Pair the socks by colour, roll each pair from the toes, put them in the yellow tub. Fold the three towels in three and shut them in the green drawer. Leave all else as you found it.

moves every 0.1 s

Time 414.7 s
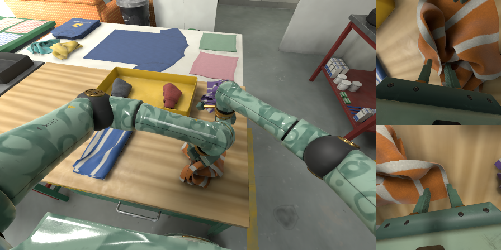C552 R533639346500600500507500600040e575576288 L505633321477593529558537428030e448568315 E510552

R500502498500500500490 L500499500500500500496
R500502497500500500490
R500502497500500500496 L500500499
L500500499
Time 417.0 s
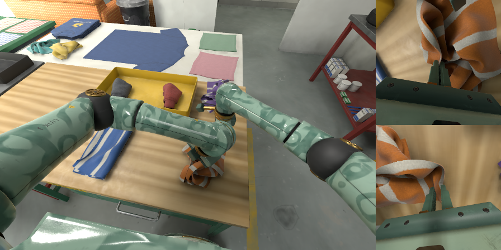C552 R532639344500600501507499600013e576576287 L506633320477593529558537428002e448567315 E510552

hold
L500500500
hold
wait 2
R501498498500501500500 L496495503499503499500
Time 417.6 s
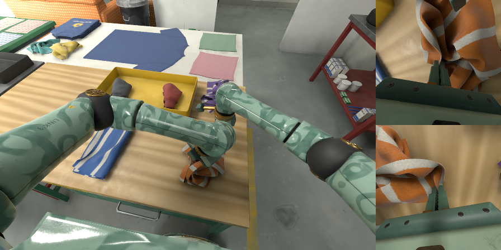C552 R532639344500600501507499600003e576576287 L506633321477593529558537428002e448568315 E510552

R501494497501502499500 L492490507498507499500
R500488498502503499495 L489486509497509499500
R500484497503503500500 L487484510497510499500
R501480497503504500500 L486481512496512498500
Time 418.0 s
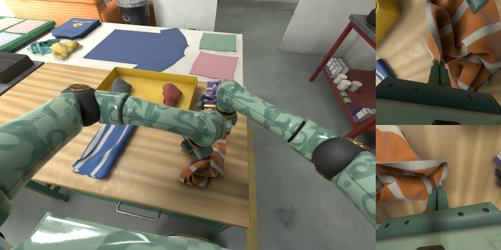C552 R533634343501600504511496599002e580575287 L501627324482594528549533419002e440565316 E510552

R500479497503504500500 L485479513496513498500
R500478497503504499500 L485478512496513498500
R501477496503505499500 L486478512496513498500
R502475496504504499500 L487477513498513499500
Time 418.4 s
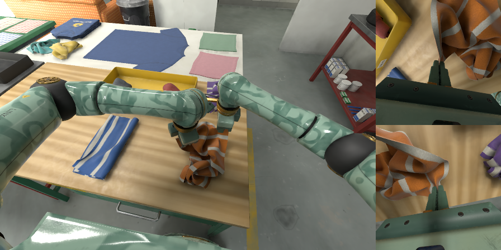C552 R533624342502600509517491598002e584572287 L495618330491596525532526409002e427560317 E510552

R501475496505502499500 L488477513500512500500
R501473497506501499500 L489476515503512500500
R502471497507501499500 L489476517505513500500e483494497
R502468497508500498500 L489474517505514501500e482495496
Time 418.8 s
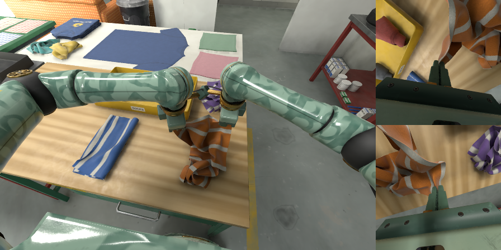C552 R533612340504598519519481596002e589566288 L490607337497596529514529405002e419556316 E510552

R502467496508500498500 L489474516505513501500e484492497
R502465496509500498500 L490472515506513500500
R502463497510500498500 L491471514506514500500
R502463498510500498500 L493469511506514500500
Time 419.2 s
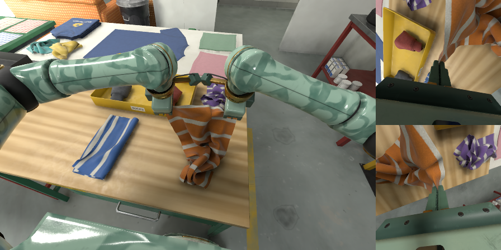C552 R534596339506594533519467592002e594558289 L485595344504593537494537407002e412552314 E510552

R502464498510500498500e505482502 L495469507506512500500
R501463498511500498500e504481502 L497467505509508499500
R501462498512500497500e504478502 L498465504512503498500
R501460499514500497500e503476502 L498462504514501498500
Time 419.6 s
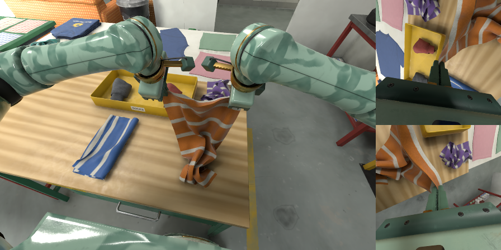C552 R535582338509588546517453587002e596549289 L484582347510588546483547414002e407547313 E510552

R501459499515500497500e502476502 L498460503515500498500
R500459499515500497500e501476502 L498459503515500497500
R500460500514500497500e500476501 L499459503514500497500
R500462501513500497500e500476500 L499460503512500498500
